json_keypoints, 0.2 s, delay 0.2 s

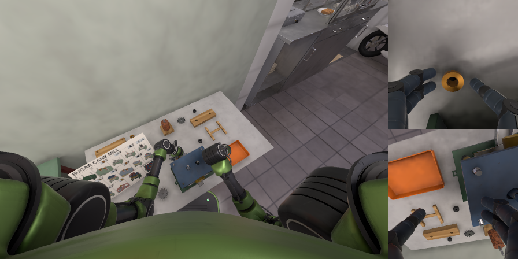R 359 -126 238, 23 9 -97, -36 93 1, 86, tips 0 -52 145, 12 51 146, -12 51 146. L 408 116 24, 0 0 -100, 7 -100 0, 52, tips 0 35 145, 12 -34 147, -12 -34 147. Base. Head 0 60. Camera 99 0 974, 50 0 -87, 0 -100 0
{"right": {"points": [331.1, -137.0, 354.3, 377.8, -175.0, 237.7, 339.2, -76.2, 238.3], "thumb": [0.0, -52.3, 145.3], "index": [11.5, 50.7, 146.2], "middle": [-11.5, 51.2, 146.3]}, "left": {"points": [408.3, 115.9, 143.7, 410.5, 79.8, 23.7, 405.5, 151.6, 23.6], "thumb": [0.0, 34.7, 145.3], "index": [11.5, -34.4, 146.6], "middle": [-11.5, -34.3, 146.6]}, "base": [0.0, 0.0, 0.000], "head": [-0.001, 1.046]}

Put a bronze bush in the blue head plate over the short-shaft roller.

{"right": {"points": [331.1, -136.9, 354.2, 377.9, -175.0, 237.7, 339.2, -76.1, 238.2], "thumb": [0.0, -52.1, 145.1], "index": [11.5, 51.1, 146.2], "middle": [-11.5, 51.7, 146.6]}, "left": {"points": [408.2, 115.9, 143.8, 410.1, 85.4, 23.8, 406.0, 146.0, 23.7], "thumb": [0.0, 28.4, 145.3], "index": [11.5, -27.9, 146.7], "middle": [-11.5, -27.7, 146.6]}, "base": [0.0, 0.1, 0.000], "head": [0.000, 1.046]}
